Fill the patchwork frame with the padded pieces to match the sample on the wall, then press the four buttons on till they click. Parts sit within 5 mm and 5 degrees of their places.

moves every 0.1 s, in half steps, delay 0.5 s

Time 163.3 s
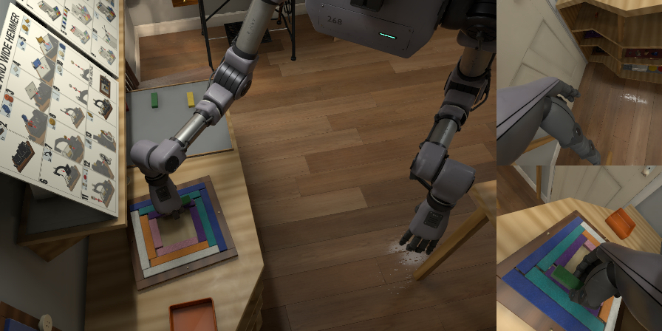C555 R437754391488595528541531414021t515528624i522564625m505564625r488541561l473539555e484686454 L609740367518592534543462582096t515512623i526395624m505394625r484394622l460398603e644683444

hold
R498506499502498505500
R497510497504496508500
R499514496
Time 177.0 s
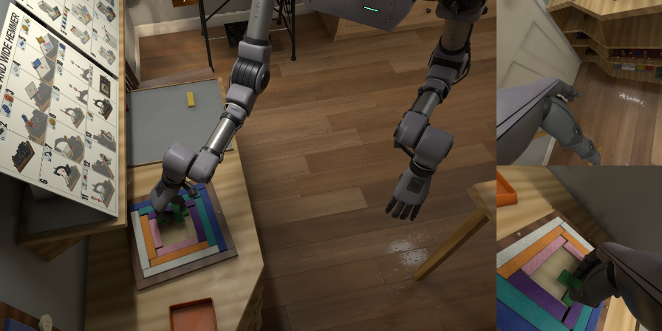C555 R440752385522597510413524457021t515528625i522565625m505564626r488541560l473539554e497683456 L604740392518592534543462581096t515512623i526395624m505394625r484394622l460398603e640683469

R519512471505508493500t501505498i500499500m500496498r500500499
R512512485501504496500
R505508493501502498500
hold
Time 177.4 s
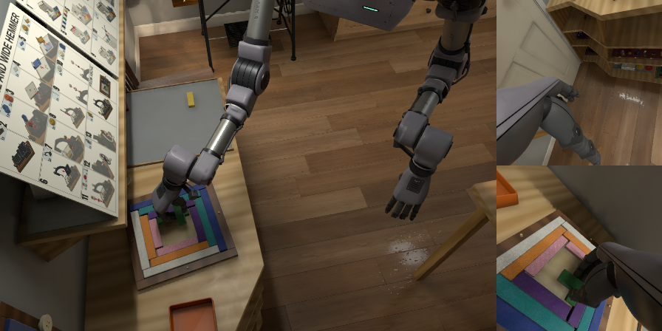C555 R442753383525596510412527460021t515528625i522565625m505564626r488541560l473539554e497682454 L604740393518592534543461581096t515512623i526395624m505394625r484394622l460398603e640683469

hold
R501500498
hold
R500500500
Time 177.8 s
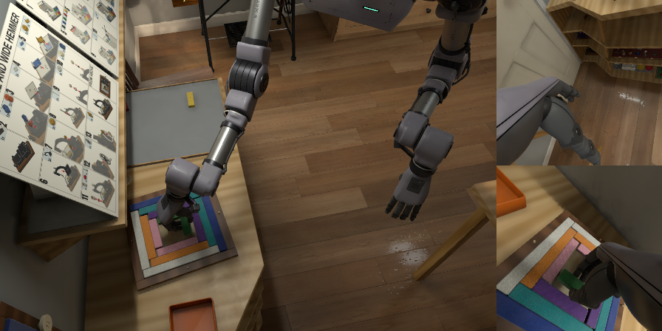C555 R446755377530595511412532465021t516528624i522566625m505563625r488541560l473539554e496676446 L605740392518592534543462582096t515512623i526395624m505394625r484394622l460398603e640683469

hold
R499502502500496500500
R499506502502494501500
R499514502502496501500
R500518500
R502520501
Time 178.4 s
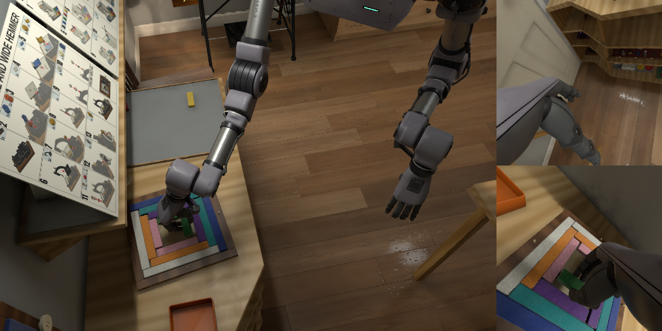C555 R446755377530595511412533465021t516528624i522566625m505563625r488541559l473539554e496676445 L604740392518592534543462581096t515512623i526395624m505394625r484394622l460398603e640683469

R504518501
R504512501
R502508501t500504500m500497499
Rt500501500i500499500m500499500
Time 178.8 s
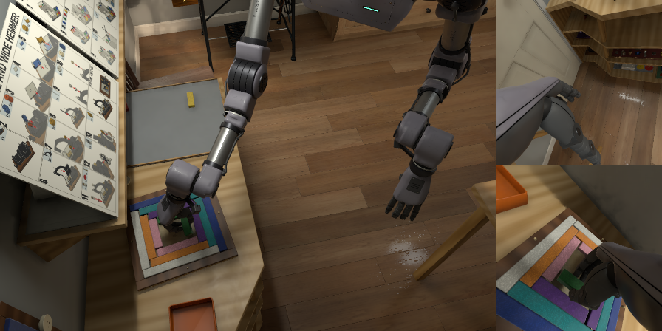C555 R446757377530595513413533463021t516528624i522566625m505563625r488541559l473539554e495675445 L604740392518592534543462581096t515512623i526395624m505394625r484394622l460398603e640683469

Rt500500499i500501500m500501500
Rt500500499
R502502501t500499500i500502500m500501500
Rm500501500
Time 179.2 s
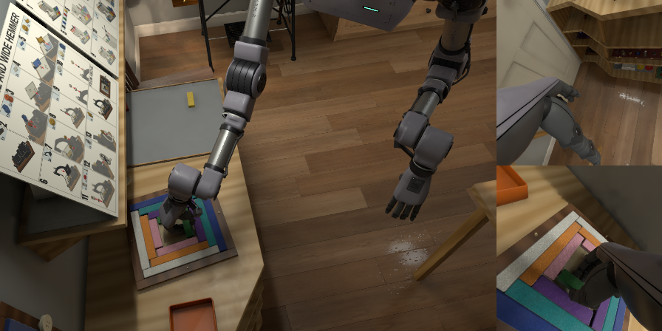C555 R447760378530594513413533463021t516528624i522566625m505563625r488541559l473539554e494674443 L605740392518592534543462581096t515512623i526395624m505394625r484394622l460398603e640683469

Rt500497500i500503500m500503500
Rt500497500i500503500m500504500
Rm500504500r500499503l500499502
Rl500499503
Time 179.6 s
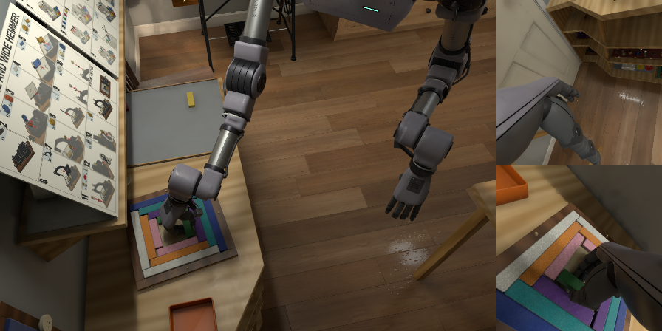C555 R447761377530595513413533463023t516527624i522566625m505565625r488541559l473539554e494674443 L604740392518592534543462581096t515512623i526395624m505394625r484394622l460398603e640683469

R502498501
R511496504i500501500r500500501
R521496507r500500502l500500501
R520498509r500500503l500500502
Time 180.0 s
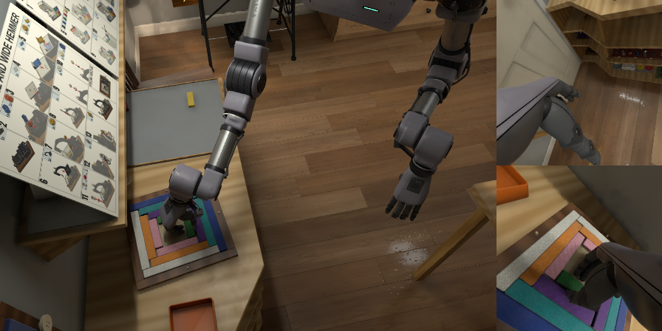C555 R447761377530595513413533463028t515525624i522569625m505567625r488541559l473539554e494674443 L604740392518592534543462581096t515512623i526395624m505394625r484394622l460398603e640683469

hold
R494502498
R484500492i500498500
R482486491i500498500
